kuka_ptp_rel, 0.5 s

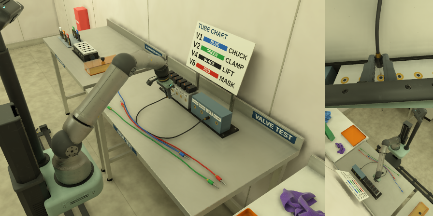R joints -3 45 28 78 -33 50 41, 672 212 67, 26 0 -97, 0 100 0, 14. Torso joints 475. Base. Camera -92 -887 907, 45 69 -57, 83 -55 0

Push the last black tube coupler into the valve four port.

PTP_REL {A1 -0.10, A2 0.72, A3 -0.04, A4 -1.44, A5 0.22, A6 0.78, A7 -0.43}
GRIP(0.4)
